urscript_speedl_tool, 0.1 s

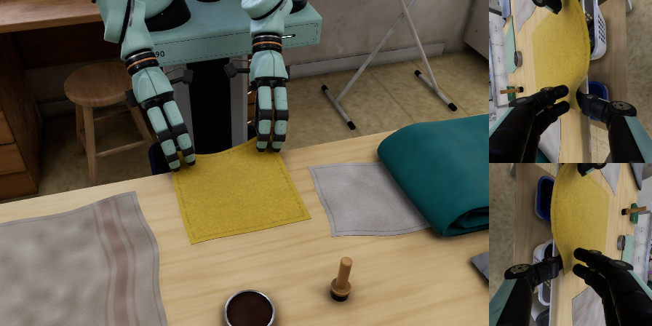R -126 604 683, 37 71 -60, 19 -69 -70, 9, tips 0 -17 176, 15 15 178, -15 15 178. L 42 604 731, 0 71 -71, -19 70 69, 5, tips 0 16 175, 15 -12 177, -15 -12 177. Camera 630, 0 67 74, 100 0 0

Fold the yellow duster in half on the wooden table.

speedl(in_tool([0.000, 0.000, 0.000, 0.00, 0.00, 0.00]), a=5) # right
rq_move(255) # right
set_thumb([0.000, 0.065, -0.018]) # right
set_index([0.000, -0.050, -0.014]) # right
set_middle([0.000, -0.050, -0.014]) # right
speedl(in_tool([0.000, 0.000, 0.000, 0.00, 0.00, 0.00]), a=5) # left
rq_move(246) # left
set_thumb([0.000, 0.009, 0.012]) # left
set_index([0.000, 0.000, 0.000]) # left
set_middle([0.000, 0.000, 0.000]) # left
